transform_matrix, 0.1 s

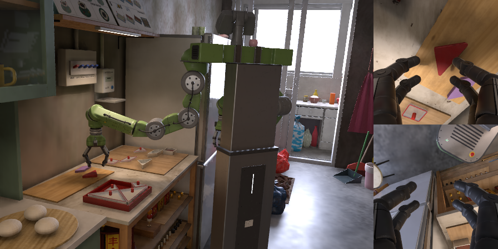R 326 -145 110, 0 0 -100, -46 89 0, 60, tips 18 -38 147, 18 37 147, -18 37 147, -18 -38 147. L 314 605 74, -1 -1 -100, 27 96 -1, 52, tips 18 34 146, 18 -33 147, -18 -34 146, -18 34 147. Base. Camera -1296 929 616, 87 -45 -20, -45 -89 5
right matrix: -0.890 -0.455 0.001 0.326 -0.455 0.890 0.002 -0.145 -0.002 0.002 -1.000 0.110; gripper: 0.060; thumb: 0.018 -0.038 0.147; index: 0.018 0.037 0.147; middle: -0.018 0.037 0.147; ring: -0.018 -0.038 0.147
left matrix: -0.964 0.266 -0.008 0.314 0.266 0.964 -0.012 0.605 0.005 -0.014 -1.000 0.074; gripper: 0.052; thumb: 0.018 0.034 0.146; index: 0.018 -0.033 0.147; middle: -0.018 -0.034 0.146; ring: -0.018 0.034 0.147
base: 0.000 0.000 0.000

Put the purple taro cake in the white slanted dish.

right matrix: -0.890 -0.455 0.000 0.326 -0.455 0.890 0.002 -0.145 -0.001 0.002 -1.000 0.109; index: 0.018 0.038 0.147; middle: -0.018 0.038 0.147
left matrix: -0.879 0.476 0.003 0.367 0.476 0.880 -0.002 0.633 -0.004 0.000 -1.000 0.074; thumb: 0.018 0.035 0.146; index: 0.018 -0.034 0.147
